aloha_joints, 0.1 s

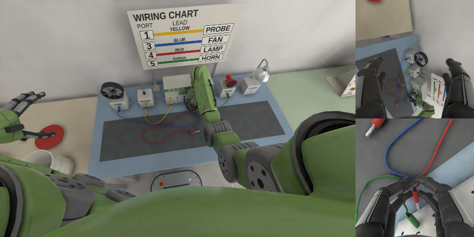R joints -1 18 18 64 131 139 75, 533 -172 33, -15 7 -99, 59 80 -3, 4, tips 18 -11 147, 18 9 146, -18 13 148, -18 -11 147. L joints 63 -21 71 93 161 157 -108, 396 439 349, 70 -11 -71, 69 -15 71, 126, tips 18 74 147, 18 -74 147, -18 -74 147, -18 74 147. Torso joints 753. Base. Head -9 63. Camera 96 -8 778, 45 -7 -89, -15 -99 0
[1.096, -0.358, 1.243, 1.629, 2.807, 2.739, -1.890, 1.00, 0.018, 0.074, 0.147, 0.018, -0.074, 0.147, -0.018, -0.074, 0.147, -0.018, 0.074, 0.147, -0.016, 0.316, 0.320, 1.111, 2.289, 2.425, 1.316, 0.03, 0.018, -0.011, 0.147, 0.018, 0.009, 0.146, -0.018, 0.013, 0.148, -0.018, -0.011, 0.147, 0.753, 0.000, 0.000, 0.000, -0.149, 1.099]

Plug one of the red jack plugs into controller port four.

[1.095, -0.358, 1.242, 1.630, 2.807, 2.739, -1.890, 1.00, 0.018, 0.074, 0.147, 0.018, -0.074, 0.147, -0.018, -0.074, 0.147, -0.018, 0.074, 0.147, -0.016, 0.301, 0.346, 1.118, 2.260, 2.465, 1.288, 0.04, 0.018, -0.011, 0.146, 0.018, 0.011, 0.147, -0.018, -0.003, 0.142, -0.018, 0.005, 0.140, 0.753, 0.000, 0.000, 0.000, -0.148, 1.098]
